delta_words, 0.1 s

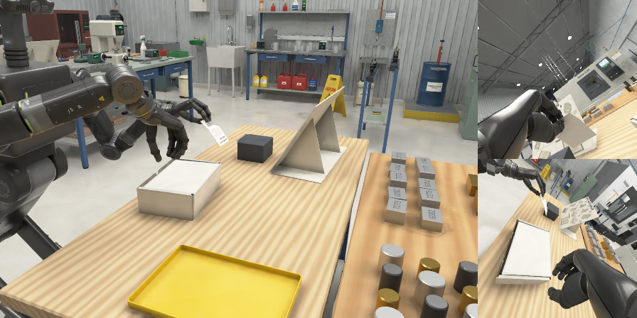R -187 334 895, 0 100 0, 67 0 75, 22, tips 15 28 125, 21 66 125, 4 65 125, -13 66 122, -28 68 109. L -117 357 1311, 82 50 -28, -47 87 16, 0, tips 15 -41 124, 21 -52 125, 4 -53 125, -12 -49 121, -28 -49 109. Base. Camera 538, 0 36 93, 100 -1 0

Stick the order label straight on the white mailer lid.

R right 0 open 1t500500500i500500500m500499500r500500500l500500500 L left 16 up 3 near 51 ccw 1t502489496i499508496m500504498r499500500l500500500 B500500500
